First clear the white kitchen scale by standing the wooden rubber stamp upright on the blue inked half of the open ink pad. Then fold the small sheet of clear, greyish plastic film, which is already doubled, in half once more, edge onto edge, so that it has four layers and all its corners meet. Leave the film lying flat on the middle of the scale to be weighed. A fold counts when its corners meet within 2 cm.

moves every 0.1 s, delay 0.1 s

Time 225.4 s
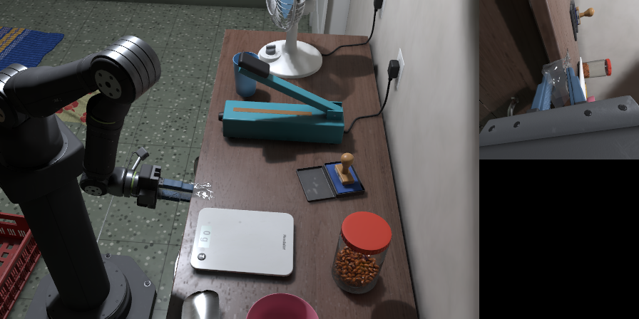C544 R471738462598518495518402499026

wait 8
R500502500500500502490
R500501500500500503490
R499500500500500503490
R499499501500500504500
R499498500
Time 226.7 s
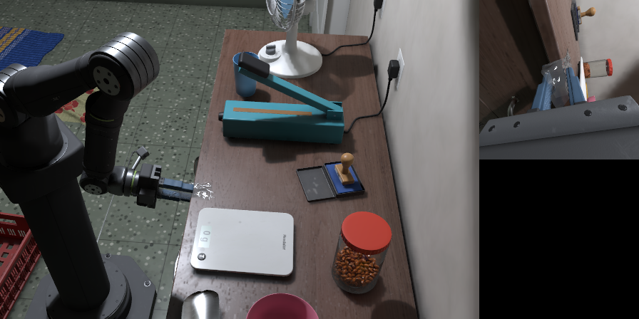C544 R471737462598520495520402499024

R499501500501500504495
R499501500
R499502500500500502500
hold
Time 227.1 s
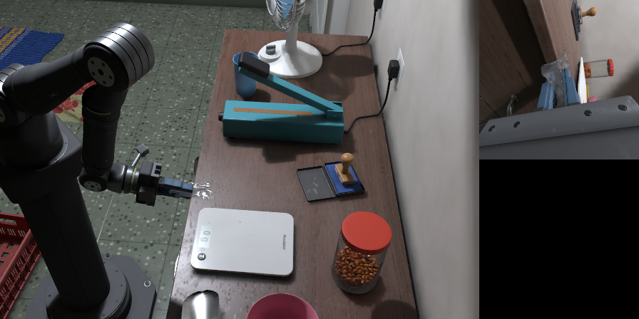C544 R471736462597522495522402499013

hold
R500502500500500501497
R499501500
R499501500500500501497
R499500500
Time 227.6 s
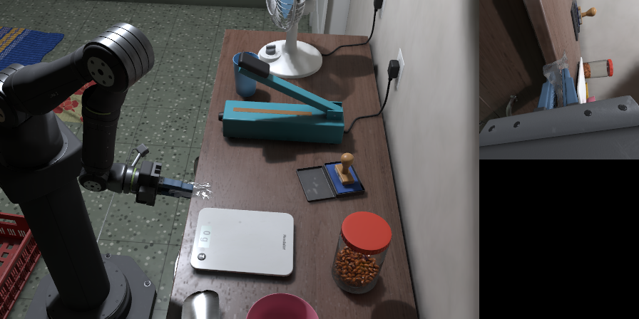C544 R470736462597522495522402499011

R499500500500500502497
R499499500
R499501500500500502497
R499500500
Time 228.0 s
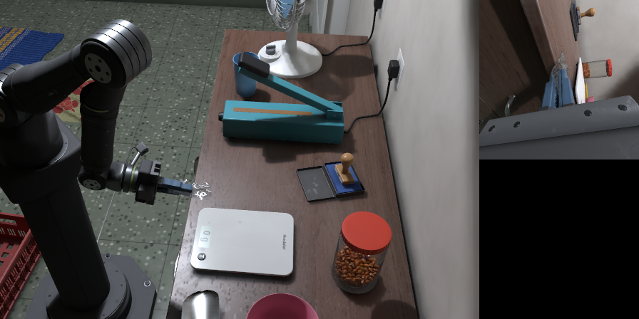C544 R470735462597522495522402499003

R499500500
hold
hold
R500500501500500500507
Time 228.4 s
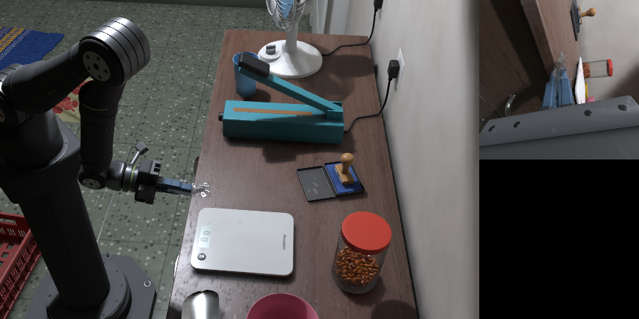C544 R470735462597523495523403499002

R500497500500499500500
R501491500499497501500
R502483498498494503500
R503476497497491504500
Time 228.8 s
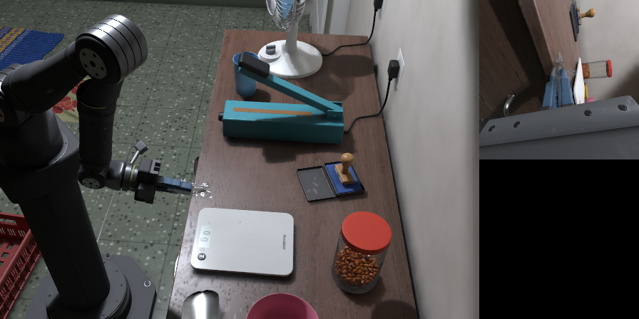C544 R470733462597523497523403500002

R505475495496489505500
R507479494496488505500
R508483492495486506500
R510485489494482508500
